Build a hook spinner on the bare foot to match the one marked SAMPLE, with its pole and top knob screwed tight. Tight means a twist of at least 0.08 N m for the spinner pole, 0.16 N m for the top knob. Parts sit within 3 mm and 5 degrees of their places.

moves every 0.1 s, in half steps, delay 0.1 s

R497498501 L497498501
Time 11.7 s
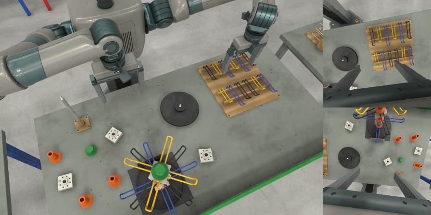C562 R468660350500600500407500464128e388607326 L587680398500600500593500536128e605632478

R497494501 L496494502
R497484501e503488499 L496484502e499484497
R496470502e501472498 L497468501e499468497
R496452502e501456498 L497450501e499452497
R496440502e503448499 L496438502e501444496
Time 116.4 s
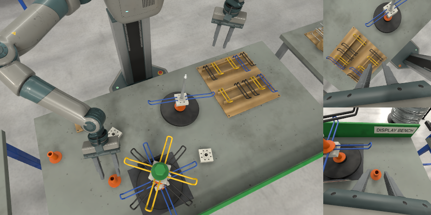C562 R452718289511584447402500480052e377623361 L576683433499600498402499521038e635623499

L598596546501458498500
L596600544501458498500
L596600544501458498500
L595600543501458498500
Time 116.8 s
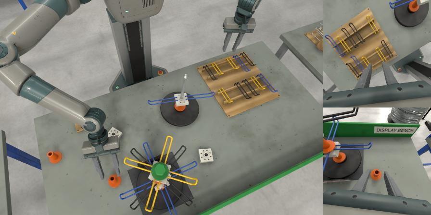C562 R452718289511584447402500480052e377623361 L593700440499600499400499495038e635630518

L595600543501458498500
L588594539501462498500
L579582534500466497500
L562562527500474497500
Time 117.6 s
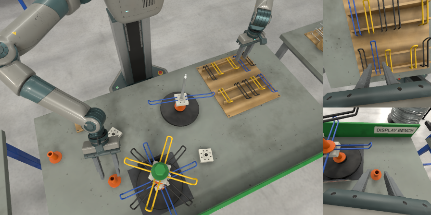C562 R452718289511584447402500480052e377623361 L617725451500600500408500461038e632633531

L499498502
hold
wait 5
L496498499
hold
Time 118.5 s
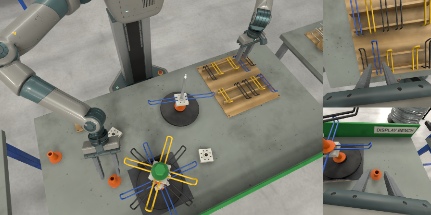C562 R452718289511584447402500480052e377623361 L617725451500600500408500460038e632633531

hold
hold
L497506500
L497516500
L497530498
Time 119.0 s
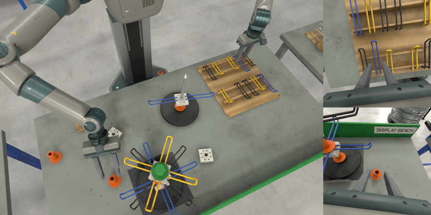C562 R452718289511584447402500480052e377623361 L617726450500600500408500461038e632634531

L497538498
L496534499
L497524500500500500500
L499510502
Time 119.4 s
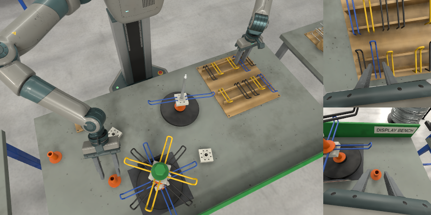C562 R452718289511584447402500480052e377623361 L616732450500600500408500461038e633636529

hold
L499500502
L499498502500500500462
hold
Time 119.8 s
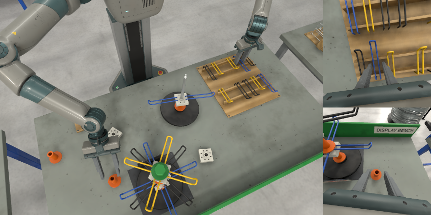C562 R452718289511584447402500480052e377623361 L616733450500600500408500461036e633636528

hold
hold
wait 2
L497486500
L496474499500502500500
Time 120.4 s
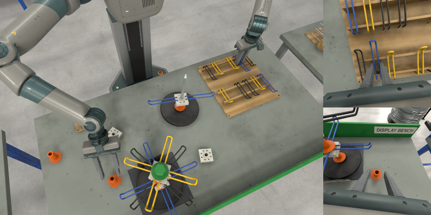C562 R452718289511584447402500480052e377623361 L616733450500600500408500461021e633636528

L488456496500510500500
L474446491500524500500e503488490
L450448481500548500500e505492469
L426460469500568500500e508496447
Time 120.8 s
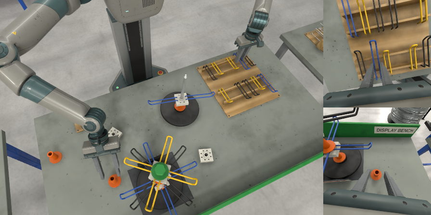C562 R452718289511584447402500480052e377623361 L612725448500600500404500473021e633634528

L408470461500584500500
L400474458500592500500
L397476458500596500500
L397478458500596500500
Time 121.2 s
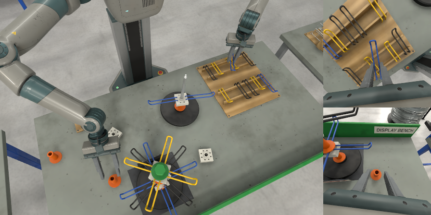C562 R452718289511584447402500481052e378623361 L596720441500600500403500526021e634635515

L397478458500596500500e501504395
L397478458499596502500e494498388
L397478458500596503500
L397478458502596501500
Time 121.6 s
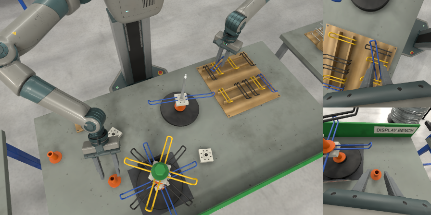C562 R452718289511584447402500480052e377623361 L579717433500600500434500575021e634635496

L397478458500594500500
L397478458499594502500
L397476458499596502500e461490373
L398476457499596502500
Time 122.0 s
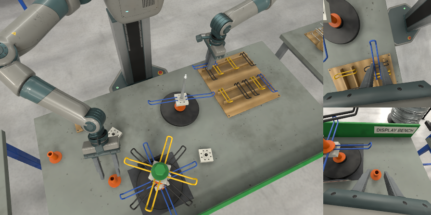C562 R452718289511584447402500481052e377623361 L561713426500600500485500599021e629635475

L401478453500596500500
L407478448502596501500
L412478441500596500500
L418478436499596502500e437480398
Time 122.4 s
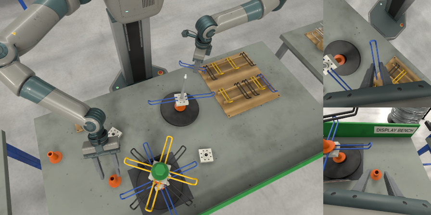C562 R452718289511584447402500481052e377623361 L544710416500600501542499591021e620633453

L424480428499596502500
L428480421499596502500
L433480418499594502500
L441482418499590502500
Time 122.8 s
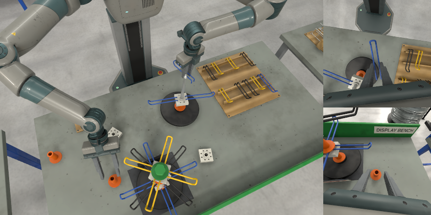C562 R452718289511584447402500480052e377623361 L532707403500600501585500552021e608629437

L453492432499576502500
L465504450500556500500
L479512470498534499500
L492514487
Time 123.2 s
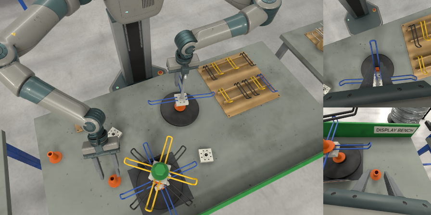C562 R452718289511584447402500480052e377623361 L525707392500600501598500517021e600629429

hold
hold
L500500503499500502500
hold
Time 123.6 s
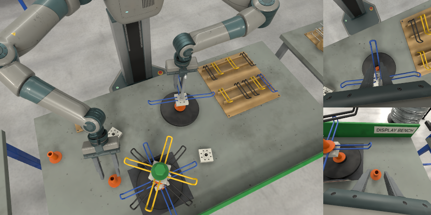C562 R452718289511584447402500480052e377623361 L524708392500600501599500515021e600630429

L500498503
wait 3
L504498505
hold
hold
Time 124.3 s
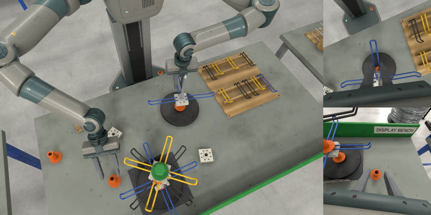C562 R452718289511584447402500480052e377623361 L524708392500600500599500515021e600630429

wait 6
L500500503
L502502504
L502504504
L502506504501500498500
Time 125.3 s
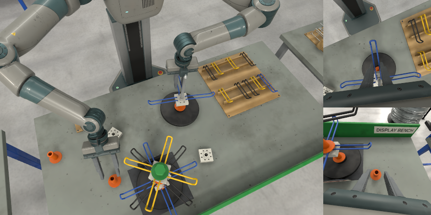C562 R452718289511584447402500480052e377623361 L525708392500600500599500515021e601631429

L502508504
L500510503e495504497
L500512503e498506499
L500512503e498506499
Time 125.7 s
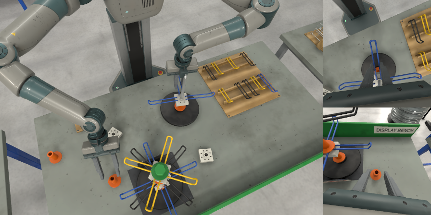C562 R452718289511584447402500480052e377623361 L525710392501600501599499515021e600631429

L502512504e502508501
L500510503
L500510503
L500512503
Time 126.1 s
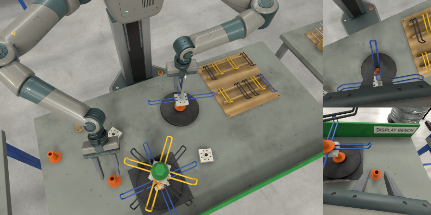C562 R452718289511584447402500480052e377623361 L525712392501600501599499515021e600632429

L500510503
L500506503
L500502503
hold
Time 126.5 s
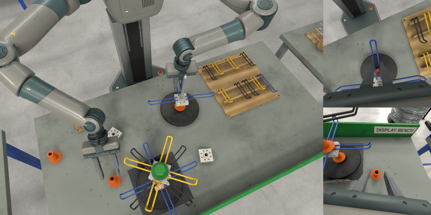C562 R452718289511584447402500480052e377623361 L525714392501600501599499515021e600633429

hold
hold
L500500503500500500517
hold
hold
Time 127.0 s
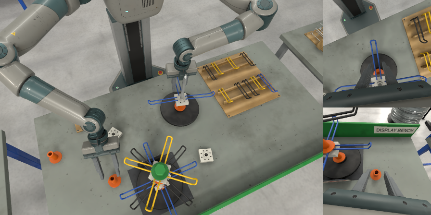C562 R452718289511584447402500480052e377623361 L525714392501600501599499515038e600633429

hold
L502496504
L502484504
L503470507499496502500
L506458522499484502500
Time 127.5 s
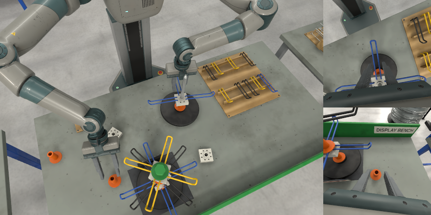C562 R452718289511584447402500480052e377623361 L525712393500600501599499516038e600632429

L516456543500468500500
L534470566500444500500
L556490577500422500500
L582506571500408500500
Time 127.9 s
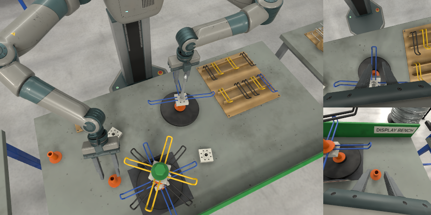C562 R452718289511584447402500480052e377623361 L530707402500600500590500543038e607630436

L602514556502404501500e578510600
L617518542502402501500e575508608
L626520534500402500500
L630522532500400500500
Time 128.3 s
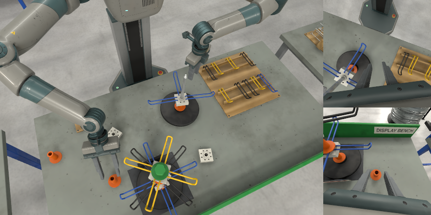C562 R452718289511584447402500480052e377623361 L549710410499600500551500586038e621632454

L631518527501400498500
L632518528501400498500
L631520527501402498500
L632520526500402497500e533506608
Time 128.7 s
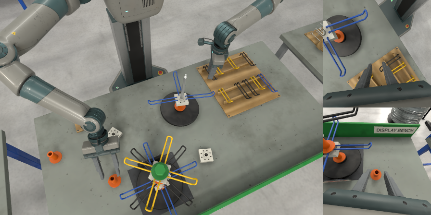C562 R452718289511584447402500480052e377623361 L571714414499600501493499600038e630634476

L631520523500402497500e526500597
L632520518498402499500e519500587
L633520514500402500500e514500574
L632518508500402500500
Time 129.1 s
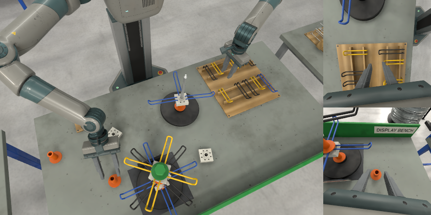C562 R452718289511584447402500480052e377623361 L595718418499600500438499578038e634634492

L633518504501402498500
L632518501500402497500
L633518497500402497500
L631518496500402497500
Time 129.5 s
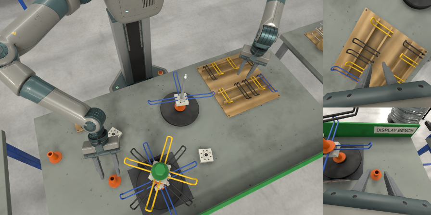C562 R452718289511584447402500480052e377623361 L618721418499600500405499530038e634635500

L628518493500404497500
L615516494500412497500
L600514495500426497500e498504482
L572508495500446497500
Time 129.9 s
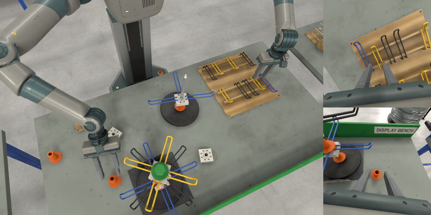C562 R452718289511584447402500480052e377623361 L639725417499600500403499476038e634637500

L547504497500464497500
L523502499
L509500501
L502498501498498499500
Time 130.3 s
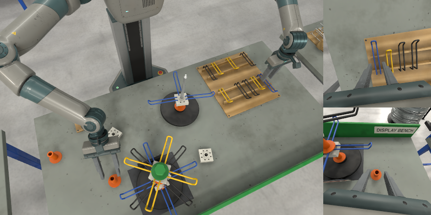C562 R452718289511584447402500480052e377623361 L645725416500600500408500461038e634636498

R499498502
hold
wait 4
L494496501
hold
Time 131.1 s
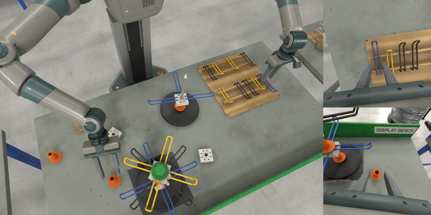C562 R452718289511584447402500480052e377623361 L645725416500600500408500461038e634636499

hold
hold
hold
L497506500
L497516500
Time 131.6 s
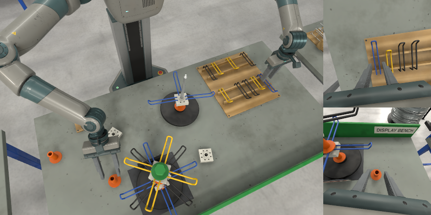C562 R452718289511584447402500480052e377623361 L645725416500600500408500461038e634637499

L497530500
L497538500
L497534500
L496524502
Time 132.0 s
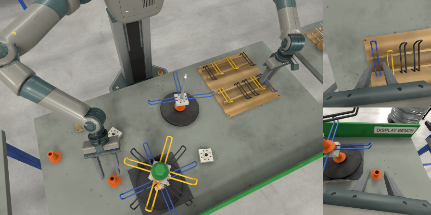C562 R452718289511584447402500480052e377623361 L644731416500600500408500461038e634639497

L497510500
hold
hold
L499498502500500500462
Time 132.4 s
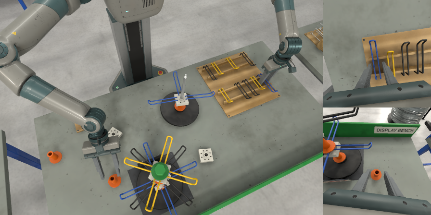C562 R452718289511584447402500480052e377623361 L644733416500600500408500461038e634640497

hold
hold
hold
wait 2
L499486502
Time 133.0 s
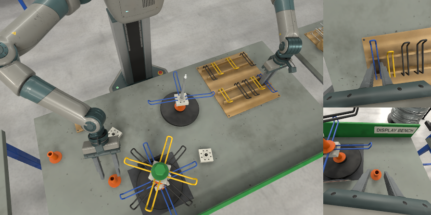C562 R452718289511584447402500480052e377623361 L644733416500600500408500461021e634640497

L496472499
L485454490
L469444478500502500500
L441446452500504500500
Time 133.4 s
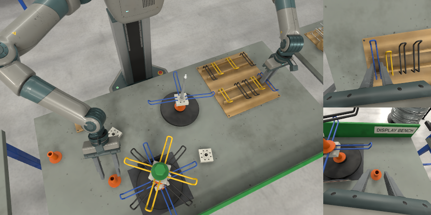C562 R452718289511584447402500480052e377623361 L642727414500600500408500461021e634638497

L415456429500506500500
L397464414498508499500e486492416
L389470408498508499500e481490403
L386472406498508499500
